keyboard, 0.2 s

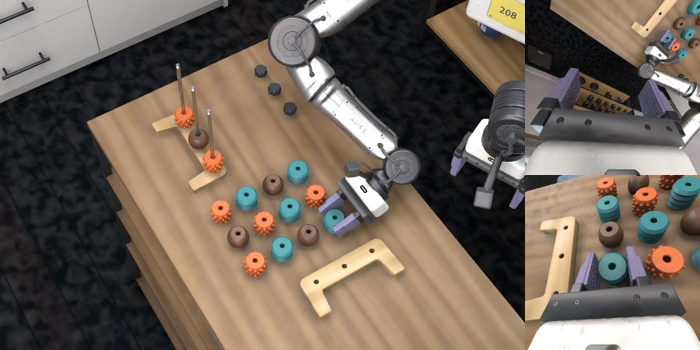R 145 1488 833, -78 42 -47, -52 0 86, 42. L 360 1132 707, 0 100 0, -81 0 58, 94. Camera 1516, 0 85 53, 100 0 0

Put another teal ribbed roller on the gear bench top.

R> r1 z14
